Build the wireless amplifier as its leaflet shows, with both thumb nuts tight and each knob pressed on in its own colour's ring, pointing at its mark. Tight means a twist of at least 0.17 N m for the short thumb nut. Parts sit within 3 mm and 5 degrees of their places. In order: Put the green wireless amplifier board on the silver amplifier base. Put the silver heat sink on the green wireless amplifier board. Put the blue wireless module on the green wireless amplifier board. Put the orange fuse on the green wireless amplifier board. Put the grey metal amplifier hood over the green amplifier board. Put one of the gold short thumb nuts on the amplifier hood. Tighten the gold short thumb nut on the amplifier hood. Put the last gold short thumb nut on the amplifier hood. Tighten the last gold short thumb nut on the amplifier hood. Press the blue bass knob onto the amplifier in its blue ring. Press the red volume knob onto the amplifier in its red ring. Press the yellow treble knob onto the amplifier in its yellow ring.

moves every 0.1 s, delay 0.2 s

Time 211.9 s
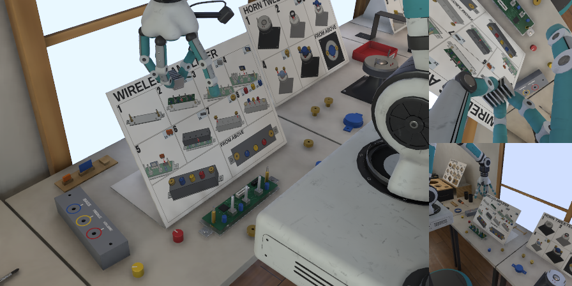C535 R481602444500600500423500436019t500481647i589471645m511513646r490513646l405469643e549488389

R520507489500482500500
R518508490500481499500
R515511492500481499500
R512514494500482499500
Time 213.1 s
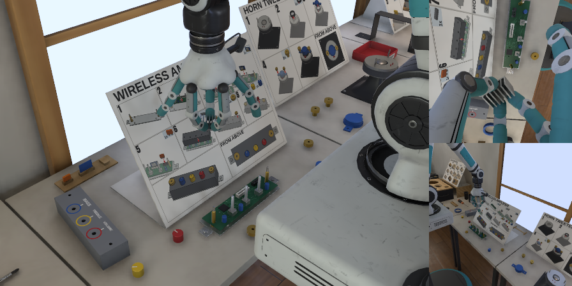C535 R497619435502600501497501400019t500481647i589471645m511513646r490513646l405469643e552487387

R509518497501482500500
R509518496500482499500
R509520496500481499500
R507524497500481500500
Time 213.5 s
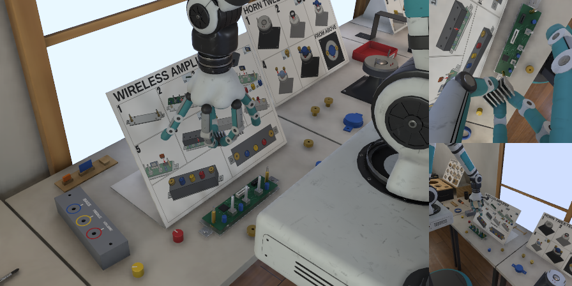C535 R500627434502600502526502403019t500481647i589471645m511513646r490513646l405469643e550488389

R506529498501482500500
R504533499501482499500
R503537499501481499500
R503539500501482500500
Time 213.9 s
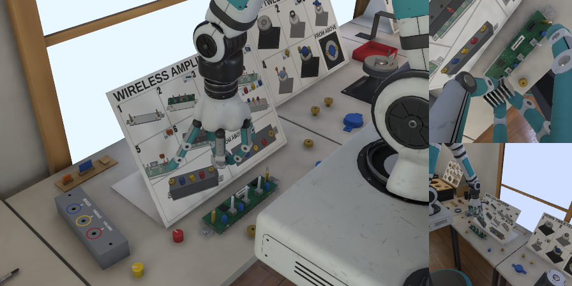C535 R503640432503600503556501417019t500481647i589471645m511513646r490513646l405469643e544490395

R503538499501489500500
R503534499501496500500
R502525499
R502517499
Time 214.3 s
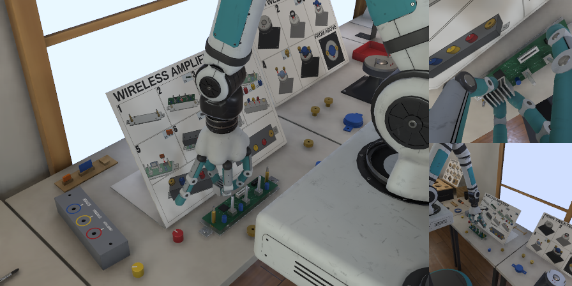C535 R504658432503600505572501431019t500481647i589471645m511513646r490513646l405469643e531499405

R502508500500500501500
R502502500t500519489m501489496r500488495
hold
hold
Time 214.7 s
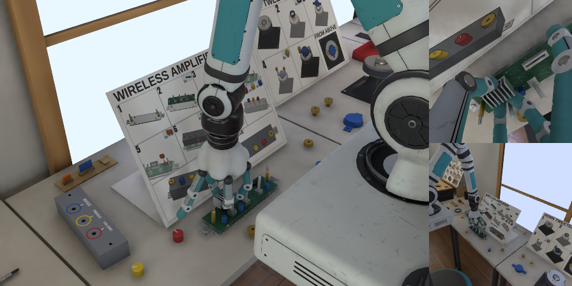C535 R504665432503600505573501431019t500481647i589471645m511513646r490513646l405469643e525504410

R502500499500499501500
R503501499501498501500
R503502500501499501500
R501502500
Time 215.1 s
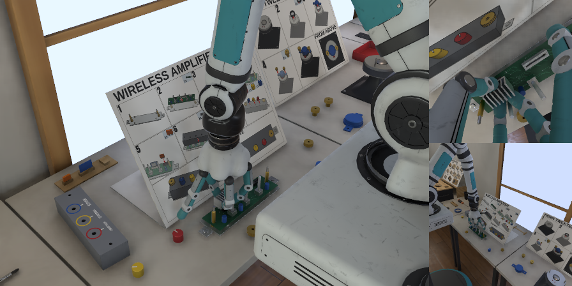C535 R504665431502600505573502432019t500481647i589471645m511514646r490513646l405469643e525504410

R501502500
R501502500
hold
hold
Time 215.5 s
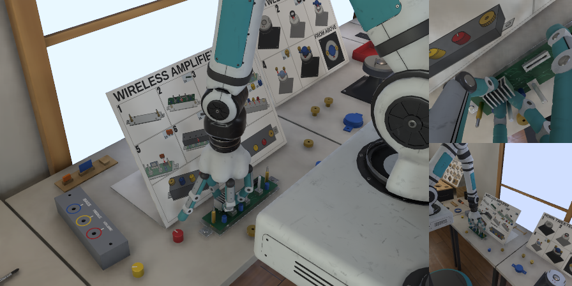C535 R505666431501600506573503432019t500481647i589471645m511514646r490513646l405469643e524505411

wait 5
R502500500
R502501500
R501501500
R500501500
R501502500
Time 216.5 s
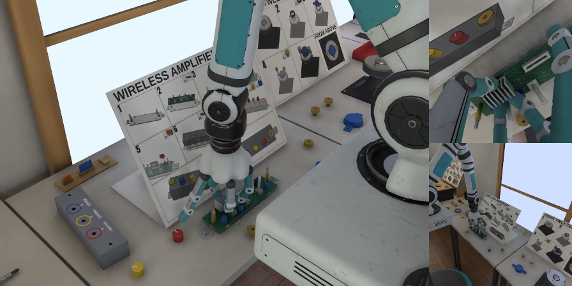C535 R505667431501600506574503432019t500481647i589471645m511514646r490513646l405469643e524506411

hold
R501502501
R501503501
R501503501
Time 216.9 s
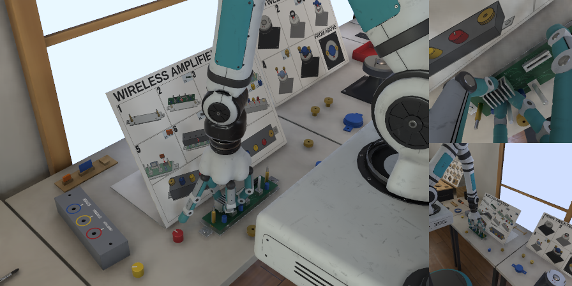C535 R505667431501600506574503432019t500481647i589471645m511514646r490513646l405469643e523506412

R501504501r498489497
hold
Rt500516491m491491493r507491495
R501504502
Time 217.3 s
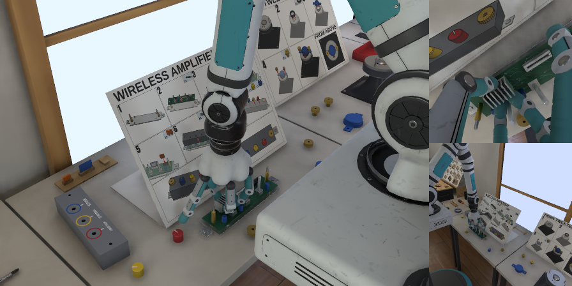C535 R505667431501600506573503432018t500481647i589471645m511513646r491513645l405469643e523506412

hold
Rm492490493r504491496
hold
hold
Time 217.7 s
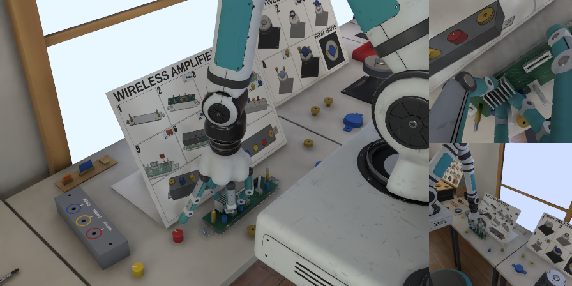C535 R505668431501600506573503432018t500481647i589471645m511513646r493513644l405469643e523506412

R501501501
R501500501m493490493r503490496
R501500501500501500500
R501500501500502500500
hold
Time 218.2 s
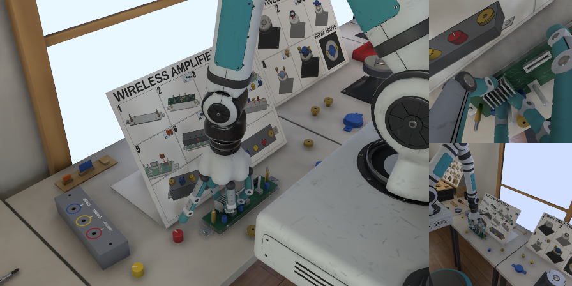C535 R505667431502600506573503432018t500481647i589471645m510513646r493513644l405469643e523506412

R500500501500501501500m494490494r503489495
R500501501
hold
Rm496490494r502488495
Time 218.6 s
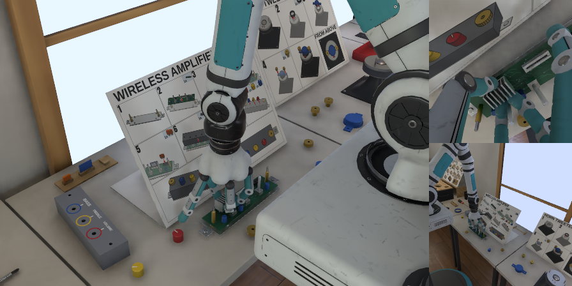C535 R505667431502600505572502431018t500481647i589471645m510513646r492513645l405469643e523506412

hold
hold
Rt500509496m498495498r501494498l497499498
Rt500501500m500500501r500500501l499500500
R501500501t500499500m500501500r500501500
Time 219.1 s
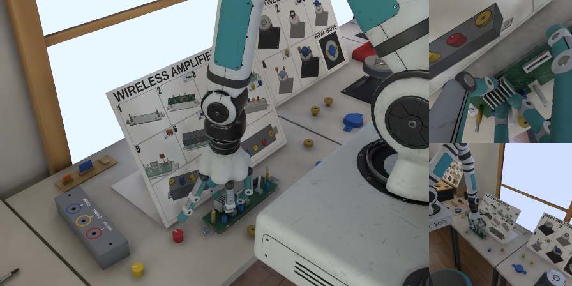C535 R505667432501600505572503431017t500481647i589471645m510513645r493513645l405469643e523506412

Rr499501500
Rt500500499m501501499r499501500
Rt500500499i502500499m501502500r498502500
Rt500499499i504499498m503503500r497503501l497499498
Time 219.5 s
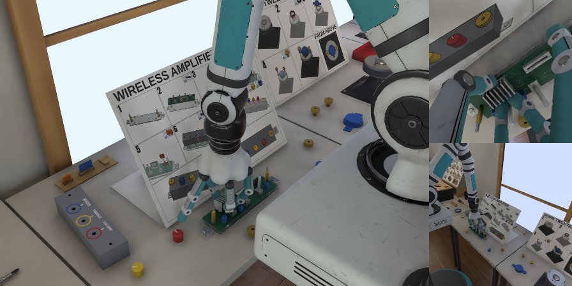C535 R505667432501600505572503430020t500478648i589471645m510514646r492513645l405469643e523506412

Rt500498499r497504501
Rt500498500m502502500r496505502
R501499500t500499500
Rr496505502
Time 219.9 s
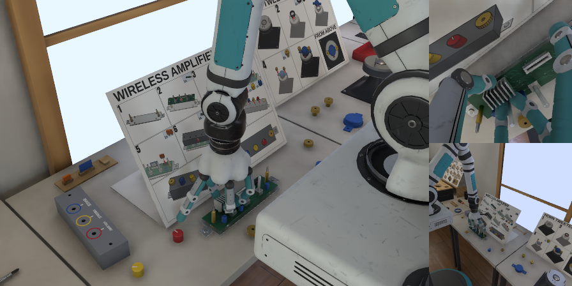C535 R505667432501600505572503430024t500477646i592470644m512517646r491515644l403469642e523506412

hold
Rr497504502
hold
hold
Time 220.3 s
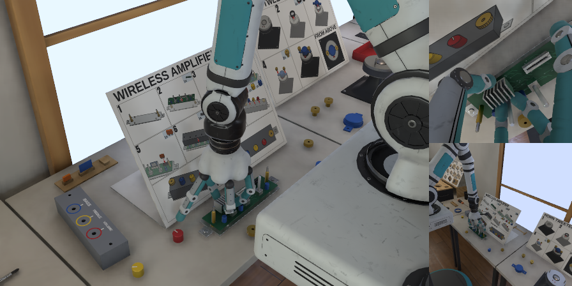C535 R505667432501600505572503430028t500476646i593470643m513518646r489517644l402468641e523506412

R501497501499499499500r497503503
R501493501498499498500
R499490500i502499499r499501501l499500500
R498488499499500500500t500502500i520493486m500500501r500499500l485495488
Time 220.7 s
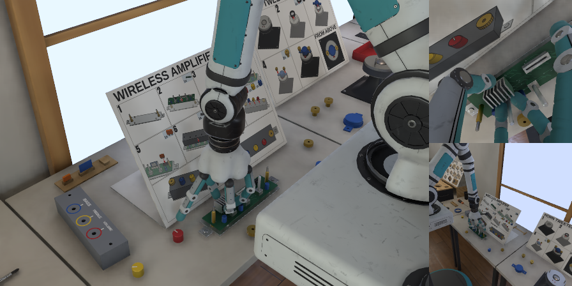C535 R505667432502600505572502431029t500476646i593470643m513518646r488519646l402468641e524506412

R499489499t500501500m500501501
R501492500t500507497i513496490m497496498r504493497l490496491
Rt500501500i505498495m499499500r500498500l495498495
Rt500502499m498498499r501498499l498499498
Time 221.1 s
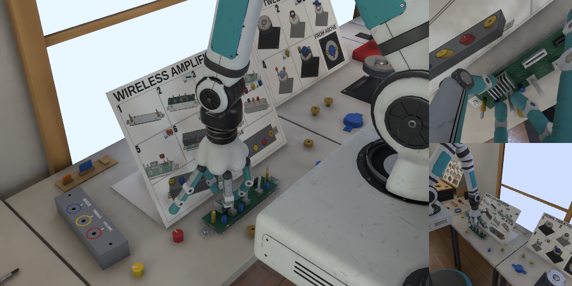C535 R504662432503600503572500431030t500478646i608465634m513518647r487519647l392465634e526503409

Rt500509496i498501502m494493496r505493496l503501502
Rt500501501i501500499m499499501r501499501l499500499
Rt500501502m499499502r501499502l499500499
Rt500499503m500500502r500500502
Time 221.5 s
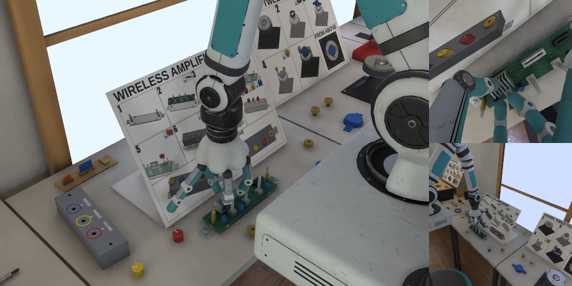C535 R504662432503600503572500431016t500485643i611464631m509513644r490513644l390464631e527503409

Rt500500501m501500500r499500500
Rt500508496i498501502m495493496r505493496l502501502
Rt500501500i501500500m500499500r501499500l499500500
Rt500503499i500500501m499499499r501499499l500499500
Rt500509495i496501503m496494496r504494496l504501503
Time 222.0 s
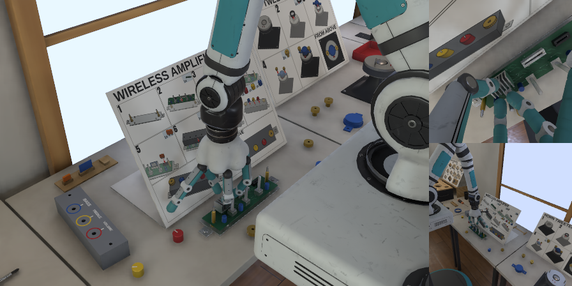C535 R504662432503600503572500431017t500484646i612463629m510513646r490513646l387464629e527502409

Rt500499501i499500500m501501501r499501501l501500500
Rt500501500m499500500r501500500l499500499
Rt500505497i502499499m496496497r504496497l499500499
Rt500496502i505498495m501502502r499502502l495499496
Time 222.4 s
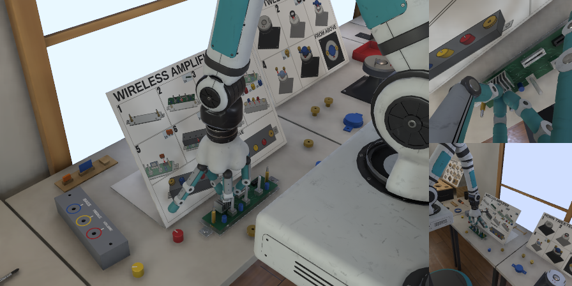C535 R504662432503600503572500431004t500492643i608465634m507508644r493508643l392465633e527502409

Rt500498503m500500502r500500502
R501500500t500497504m500501503r500501503
R501501500m498498501r502498501
R501501500t500506497i499501501m496496497r504496497l499499499
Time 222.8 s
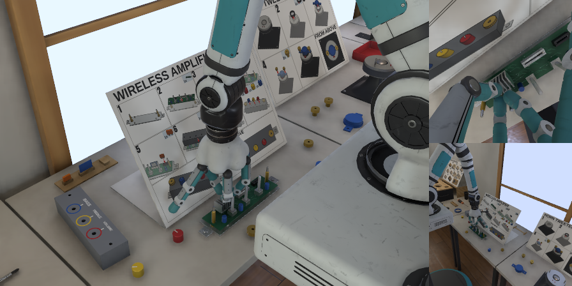C535 R504662432503600503572500431008t500489645i611464631m508510646r492510645l390465632e527502409

R501501500t500501500i501500500m499499500r501499500l498499498
R501502500t500504498i500500501m497497498r503497498l499499499
R501502500t500508495i496501504m494493495r506493495l502501502
R501502500t500498501i499500500m499500500r501500500l500500499
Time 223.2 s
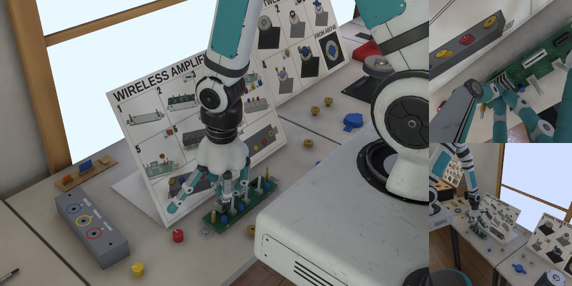C535 R504662432503600503572500431002t500492645i612464630m507507646r493507646l388464630e526503409

R502502500i501500499
R502502500l498499498
R502503500r501502501l498499498
R501503500t500498501
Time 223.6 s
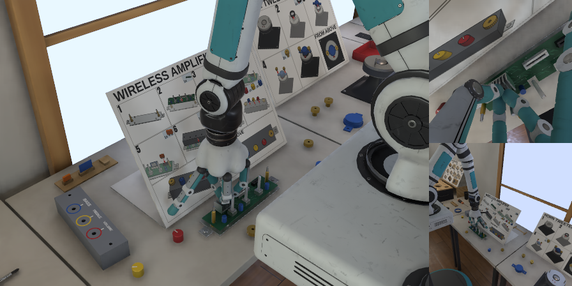C535 R504664432503600503572500431002t500492645i610464632m507507646r493506646l390464632e525504410

R501504500t500498502i503499497m499502501r501503502l497499497
hold
R502505500t500497502m498502501r501504502
Rm498502501
Rt500496502m498503501r502504502
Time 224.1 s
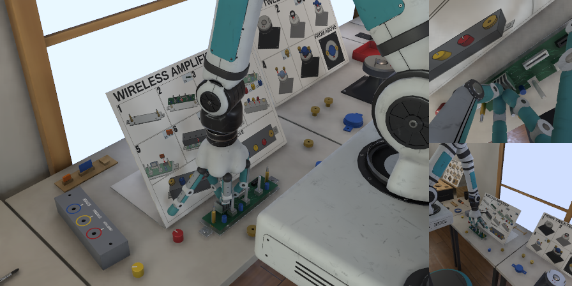C535 R504664432503600503572500431002t500492646i612464630m507507646r494506646l389464631e525504410

Rr502505502
Rt500496502
R502503501t500495502m497504501
R502498501r502506502
R501496500t500491502m500506500r500509502
R502496500t500495500m502504500r498507501
Rt500500499m501500499r499501499
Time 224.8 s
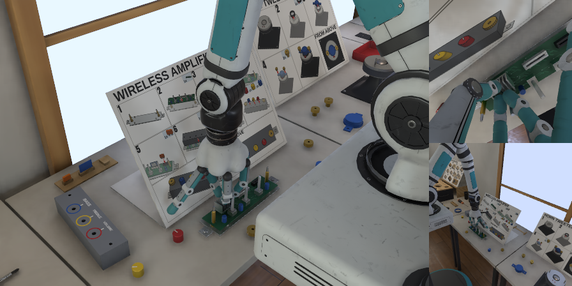C535 R504663432503600503572500431008t500487648i612464630m507510648r493510648l389464630e526504410

Rt500499499m503502500r497501499
Rt500496499m504504499r496503499
Rt500494500m504505500
Rt500496500m503504500r497503500
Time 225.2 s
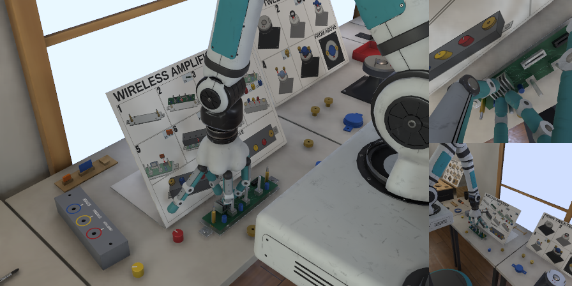C535 R504662432503600503572500431015t500484647i612464630m509512647r491513647l388464630e526503410

hold
R501500500t500498500m502502500r498502500
R501501500t500496500m502503500r498503500
R501504499m502503500r498503500
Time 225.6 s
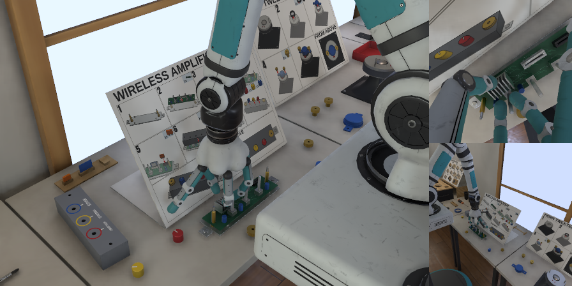C535 R504662432503600503572500431025t500479647i612464630m512517647r488517647l388464630e526503410

R502506499
R502506499
R502506499
R501504499
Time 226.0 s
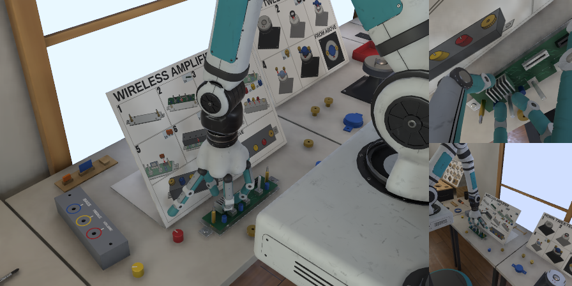C535 R504664432503600503572500431032t500476647i612464630m514519647r486519647l388464630e525504411

R501501500
hold
Rt500502500i501500499m499498500r501498500l499500499
Rt500505500m497496500r503496500
Rt500505500m497496500r503496500
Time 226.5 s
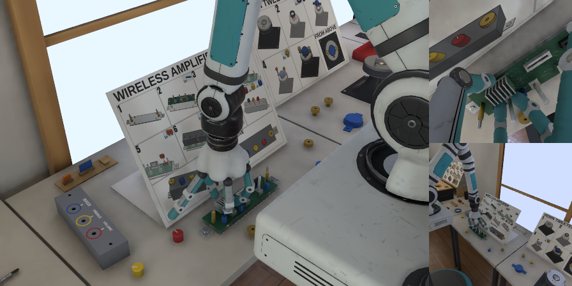C535 R504666432503600503572500431033t500475647i612464630m514520647r486520647l388464630e524506412

Rt500505500m497496500r503495500
Rt500505500m499499500r500499500
Rt500503500r500500499
Rt500503498i501499499m497496498r503496498
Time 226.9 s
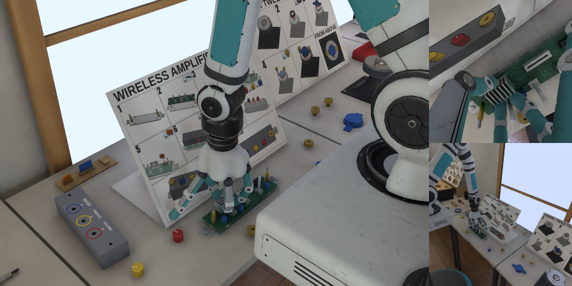C535 R504666431503600503572500431025t500480647i611464631m512517647r488517647l389464631e524506412

Rt500504497i498500501m496494497r504494497l501500501
Ri496501503r505493497l503501503
Ri495502504r503494498l504501504
Rt500505498i494502505l504501503
Ri494502505m498495498l503501503
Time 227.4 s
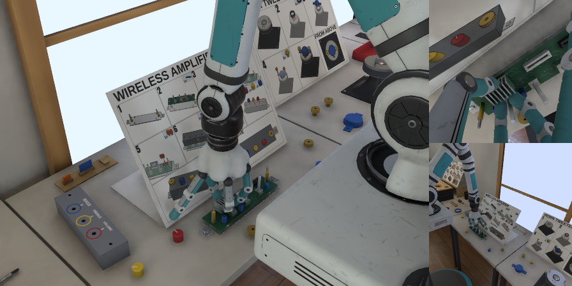C535 R504666432503600503572500431022t500482647i609465633m511516647r489516647l391464632e524506412

Ri494502504
hold
hold
Ri497501502l501500501
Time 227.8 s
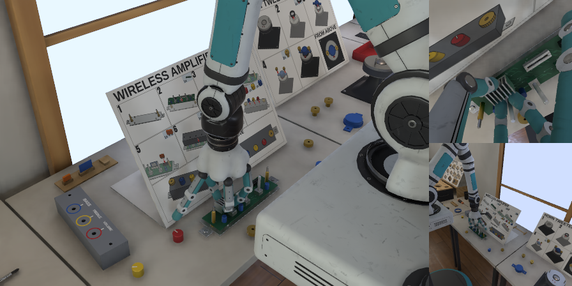C535 R504666431503600503572500431022t500482647i602467638m511516647r489516647l396466637e524506412

R501498500
R501497500
hold
hold
hold
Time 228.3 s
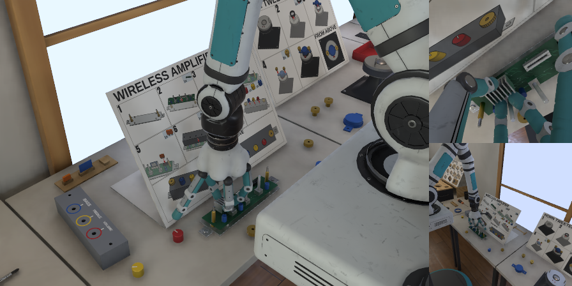C535 R504666432503600503572500431022t500482647i598468641m511516647r489516647l396466637e524505411

R501500500t500511494i502499499m495491495r505490494l499500499
R501501500t500512494i501500499m495490495
Rt500504498m498497498r502497498l499500500
Rt500499500i499500501m501501500r499501501
Rt500499500m502502501r498501501l501500501
Rt500499500r498501500
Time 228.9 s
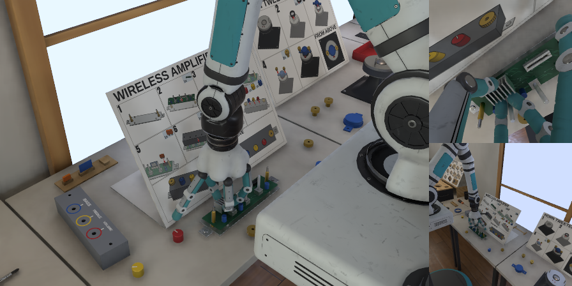C535 R504666431503600503572500431020t500482647i598468640m510515647r490515647l396466637e524506412

Rt500499500m501501500r499501500
Rt500497500m502502500r498502500
Rt500495500i505499497m504504500r496504500l497499497
Ri508498494m503503499r497503499l495498495
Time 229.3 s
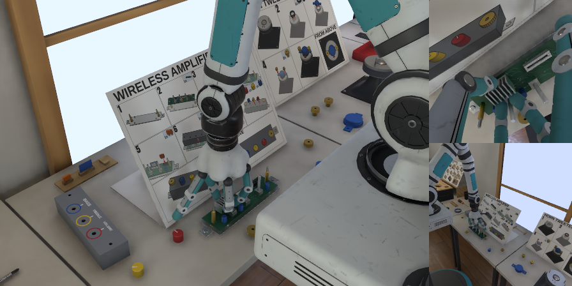C535 R504666432503600503572500431025t500480647i598468641m511517647r489517647l397466637e524506412

Ri511497491m502501499r498501499l496499496
R501499500i508497493l495499496
R501496501i509497492
R500491501
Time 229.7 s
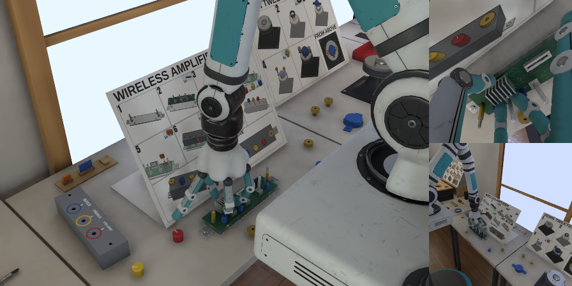C535 R504666432503600503572500431034t500475647i603467638m515520646r486520647l397466637e524506412

R500486501l491497492
R500484501i503499498
R501489501
Ri504499496l498499498
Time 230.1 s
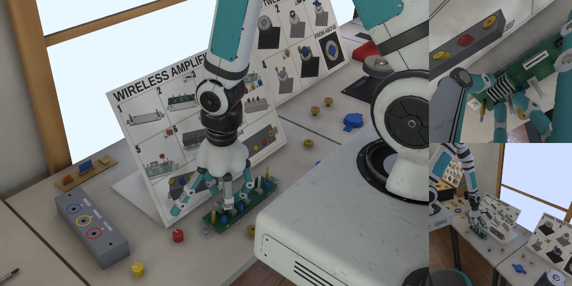C535 R504664432503600503572500431034t500475647i608465633m515520646r485520647l394466636e526503410

Ri503499497
hold
R501498499
R501493499500502500500
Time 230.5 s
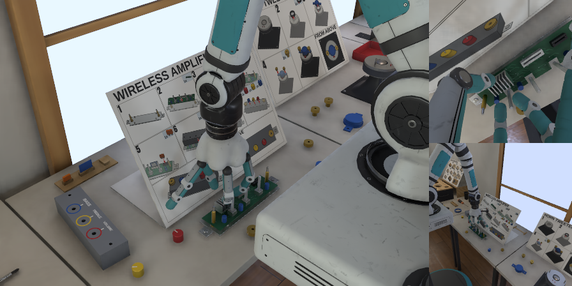C535 R504660432503600503572500431034t500475647i612464630m515520646r485520647l387463629e528502408

R500486499500504500500
R500477500500506501500
R500470499500508501500
R499464499500510501500
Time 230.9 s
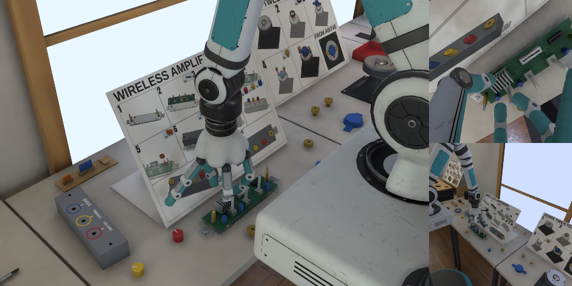C535 R503657432503600503570500429034t500475647i612464629m515520646r485520647l387463629e530500406

R497460499500511500500
R493460500500510500500
R489461501501507501500t500501500m499499500r501499500
R485461502502505501500
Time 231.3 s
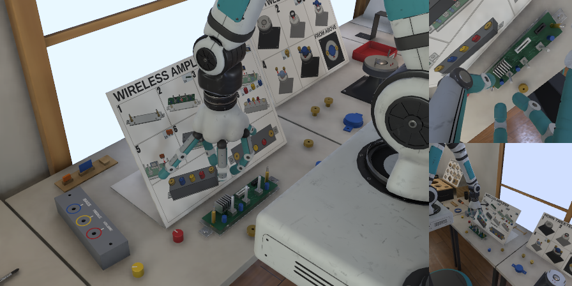C535 R502642432502600503559501419034t500475647i612464629m515520646r485520647l387463629e541492396

R483461502502504501500
R483462502502504501500
R483462502502504501500t500501500
R481463503502504501500
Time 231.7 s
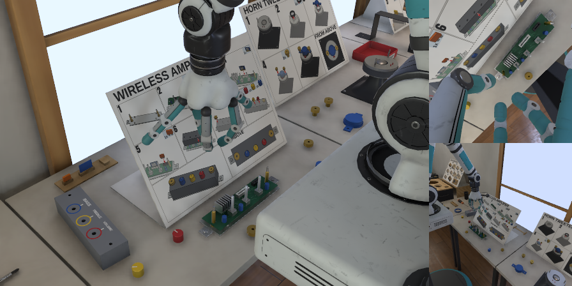C535 R496624432501600506551504414032t500476647i612464629m514519646r486519647l387463629e550487387

R480466504502504501500m499499500r501499500
R476471506503502501500
R471476508504500502500t500501500
R467481511504499502500
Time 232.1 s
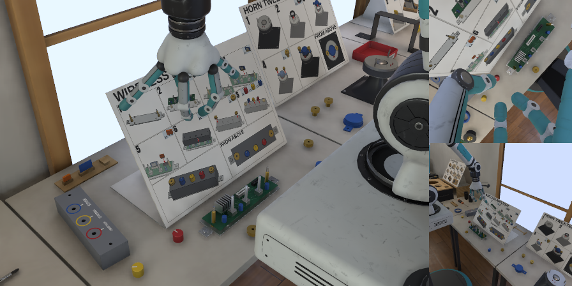C535 R487608433500600509546508411030t500477647i612464629m514519646r486519647l387463629e555486382

R464485513504498502500t500501500m499499500r500499500
R463488513505497502500
R464489512505497502500t500501500r501499500
R465491513505497502500
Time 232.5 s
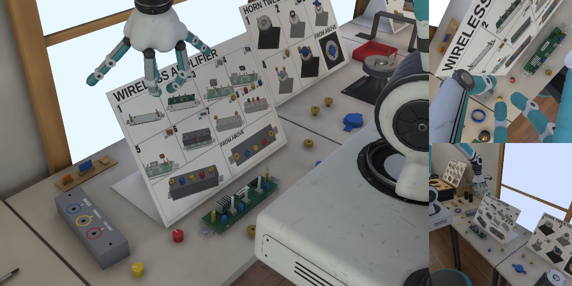C535 R472599438498599516546515413028t500478647i612464629m513518646r487518646l387463629e550487384

R465494514505497503500
R466500516504495502500
R467507517504493502500t500501500m499499500r500499500
R467512518504492502500
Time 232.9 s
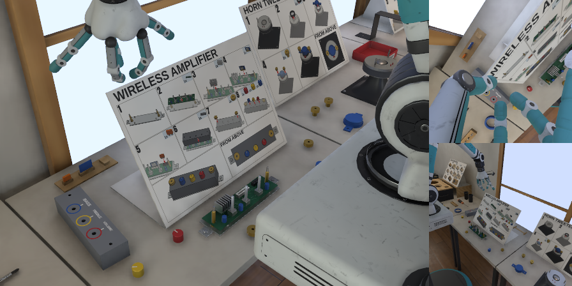C535 R457596443495597522550522416026t500479647i612464629m513517646r488517646l387463629e540490388

R468514518504492501500
R471518517503493501500
R475522515503493502500
R481528513502494501500
